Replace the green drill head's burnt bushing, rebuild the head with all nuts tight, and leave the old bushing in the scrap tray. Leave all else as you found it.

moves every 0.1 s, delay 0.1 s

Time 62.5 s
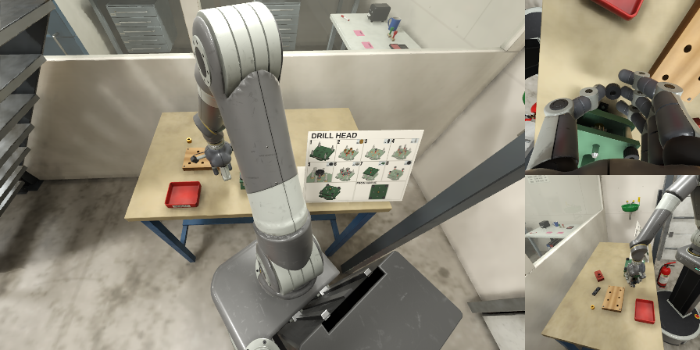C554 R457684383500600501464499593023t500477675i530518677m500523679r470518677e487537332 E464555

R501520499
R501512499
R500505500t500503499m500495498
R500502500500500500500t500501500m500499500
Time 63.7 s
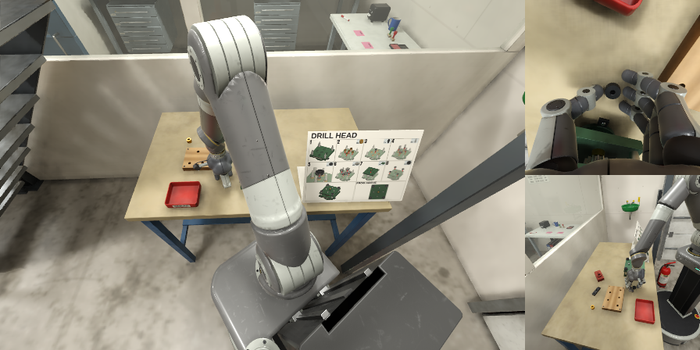C554 R456691383500600501466498594033t500472675i530523677m500528679r470523677e485540335 E464555

R500479500t500501500i500502501m500499500r500501501
R501466500t500501500r500502501
R502459499500504500500i500503501m500498499
R505457497500511500500
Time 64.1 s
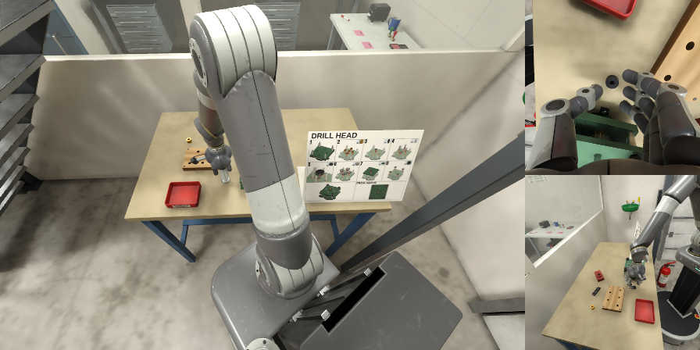C554 R457678383499600502468498595032t500472675i530524678m500528679r470525678e490534327 E464555

R509461495499523500500
R515469492499536500500m500499500r500501500
R519476490499545499500
R522481489499549500500
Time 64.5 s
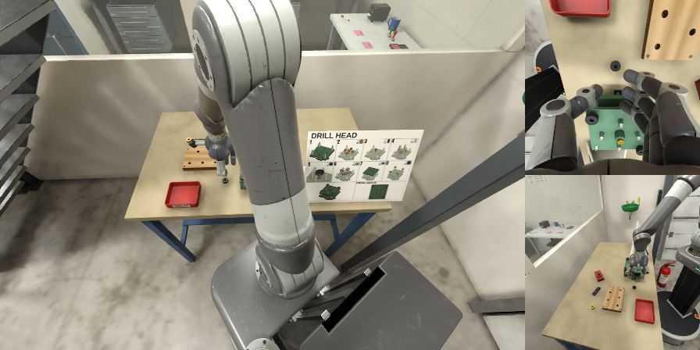C554 R463664380500600502518498598031t500472675i530526678m500526678r470526678e495527314 E464555

R523486488499551500500
R525491487499552500500
R525497487499548500500
R522504488499541500500
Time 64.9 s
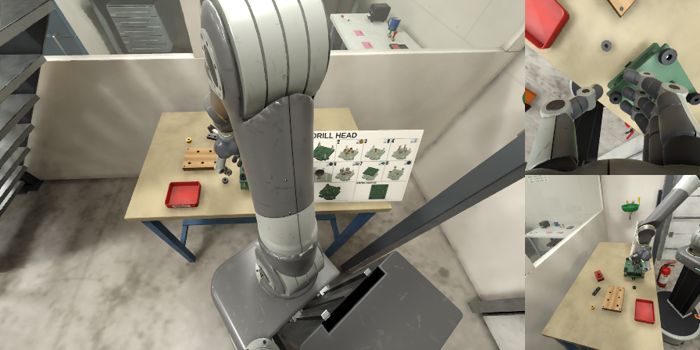C554 R474659374500600501581500558031t500472675i530526678m500526678r470526678e499524306 E464555

R517510491499531500500
R510515495499518500500
R504515498500508499500
R501512499
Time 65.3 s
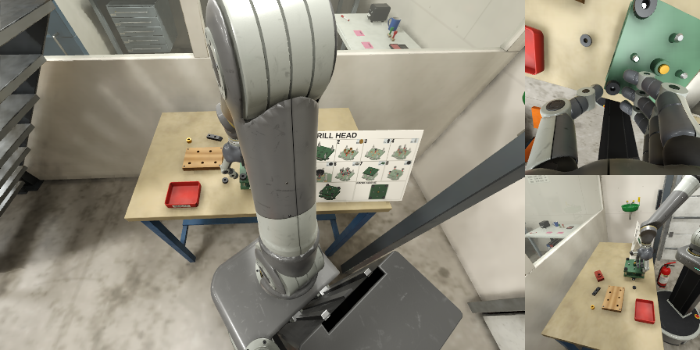C554 R479666372500600500596500529031t500472675i530526678m500526678r470526678e499524307 E464555

R500508499500500500500
hold
Rt500504500i500495500m500495500r500496500
hold
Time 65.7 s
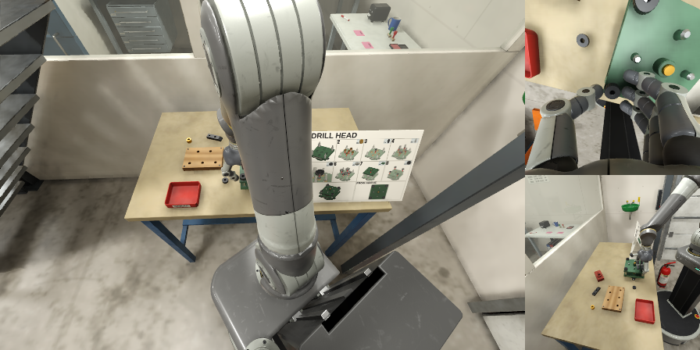C554 R479667372500600500596500529029t500473675i530525678m500525678r470525678e498525308 E464555

R500500500500489500500m500495500r500496500
R500500500500469500500t500501500i500496500m500499500r500496500
R500500501500455500500t500504499i500498500m500497499r500499500
R500500500500450500500t500511496i500495498m500493497r500496498
